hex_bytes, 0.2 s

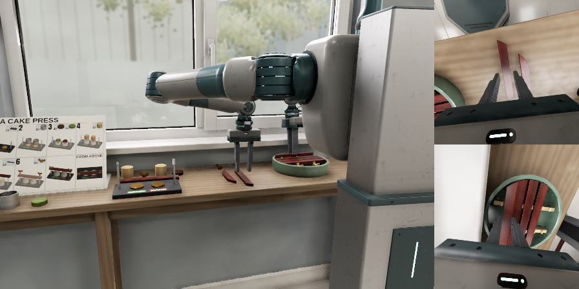R 363 333 1364, 4 99 -14, 29 -15 -95, 24. L 109 357 1171, 0 100 0, -98 0 -20, 39. Base. Camera 401, 0 21 98, 100 0 0

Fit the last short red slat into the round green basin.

8037D9816800800800FFF7F97FA89C800800800B23800800800
